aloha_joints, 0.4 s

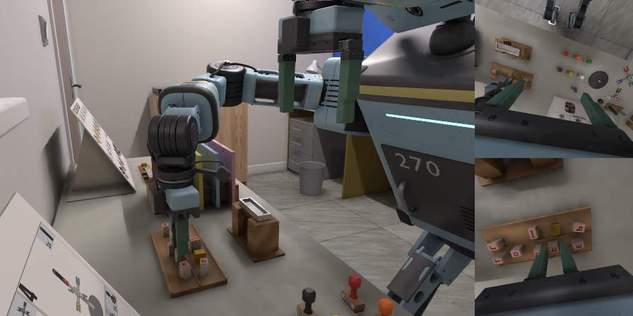R joints -48 146 70 89 98 -75 56, 574 -192 49, 0 0 -100, 6 100 0, 24. L joints 141 9 -72 91 -71 110 -92, 432 -6 312, 0 0 -100, 0 100 0, 110. Torso joints 310. Base. Camera 735 349 365, -45 -86 -26, -89 46 -1
[2.468, 0.162, -1.250, 1.586, -1.233, 1.921, -1.606, 1.00, -0.831, 2.555, 1.224, 1.551, 1.713, -1.317, 0.979, 0.22, 0.310, 0.000, 0.000, 0.000]

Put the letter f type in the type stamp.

[2.468, 0.162, -1.250, 1.586, -1.234, 1.921, -1.607, 1.00, -0.832, 2.546, 1.219, 1.565, 1.708, -1.310, 0.983, 0.22, 0.310, 0.000, 0.000, 0.000]
